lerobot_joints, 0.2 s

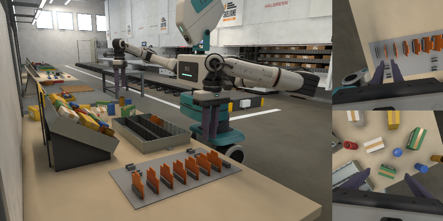R joints 120 68 -100 103 -75 105 -114, 412 -367 1038, 0 0 -100, -50 -87 0, 128. L joints 97 99 -82 130 99 -102 -53, 281 411 963, 0 -1 -100, 100 9 0, 24. Torso joints 329. Base. Camera 747 1058 1259, -40 -88 -25, -91 41 1
{"right_j1.pos": 119.5, "right_j2.pos": 68.2, "right_j3.pos": -100.0, "right_j4.pos": 103.4, "right_j5.pos": -75.2, "right_j6.pos": 104.5, "right_j7.pos": -114.2, "right_grip.pos": 100, "left_j1.pos": 97.5, "left_j2.pos": 98.7, "left_j3.pos": -81.8, "left_j4.pos": 129.8, "left_j5.pos": 99.4, "left_j6.pos": -102.4, "left_j7.pos": -52.6, "left_grip.pos": 19, "t1.pos": 329.2, "forward.pos": 0.0, "left.pos": 0.0, "turn_left.pos": 0.0}

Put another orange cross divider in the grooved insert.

{"right_j1.pos": 119.5, "right_j2.pos": 68.2, "right_j3.pos": -100.0, "right_j4.pos": 103.4, "right_j5.pos": -75.3, "right_j6.pos": 104.5, "right_j7.pos": -114.2, "right_grip.pos": 100, "left_j1.pos": 95.8, "left_j2.pos": 102.0, "left_j3.pos": -82.6, "left_j4.pos": 127.6, "left_j5.pos": 97.2, "left_j6.pos": -101.3, "left_j7.pos": -57.5, "left_grip.pos": 19, "t1.pos": 329.2, "forward.pos": -0.1, "left.pos": 0.0, "turn_left.pos": 0.0}
